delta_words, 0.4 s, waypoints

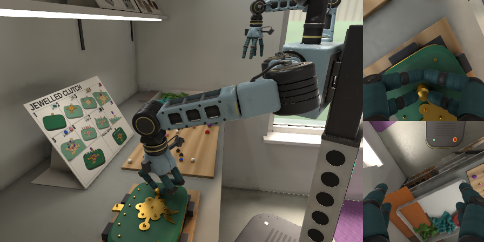R 363 149 1308, 0 100 0, -62 0 -78, 112, tips 19 -66 131, 19 66 131, -19 66 131, -19 -66 131. L -45 421 568, 12 98 13, 74 0 -67, 0, tips 19 6 107, 19 -6 107, -19 -15 107, -19 14 107. Base. Camera 476, 0 36 93, 100 0 0

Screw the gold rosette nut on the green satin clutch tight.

R right 0 L right 4 down 1 near 6 cw 20t500500501i500501500m500501500r500499500 B500500500
